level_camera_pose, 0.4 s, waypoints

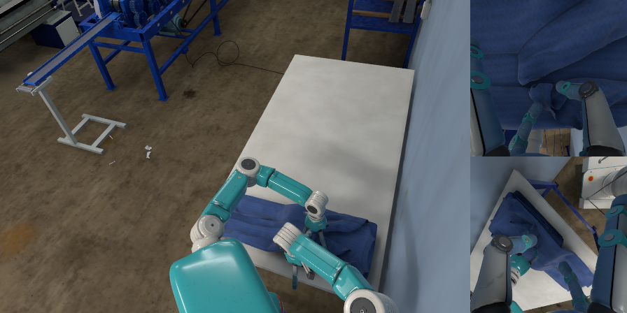R 107 1108 529, 24 96 15, -89 16 43, 45, tips 0 -29 123, 93 0 111, 0 29 123, -96 0 109. L 190 1315 743, 3 100 -2, 95 -2 30, 31, tips 0 22 123, 96 0 108, 0 -22 123, -92 0 112. Base. Camera 1425, -8 74 67, 99 11 0
R527777382524596515411516543045t500500500i500500500m500500500r500500500 L547829436503600498595498530031t500500500i500500500m500500500r500500500 B500500500

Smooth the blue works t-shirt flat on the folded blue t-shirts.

Ri503500497m500501499r501500500 L548834436503600498595497530031r496500496
